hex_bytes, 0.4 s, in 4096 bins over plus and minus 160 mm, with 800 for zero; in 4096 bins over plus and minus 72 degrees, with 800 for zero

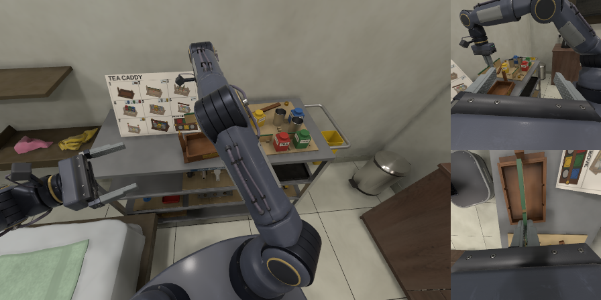R -69 469 588, 2 100 0, -23 1 97, 5. L -242 361 245, 87 7 49, 47 20 -86, 110. Base. Camera 691, 0 77 63, 100 0 0

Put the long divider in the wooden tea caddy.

8D77F8C1A7FD80A7F3FF6800800800800800800000800800800
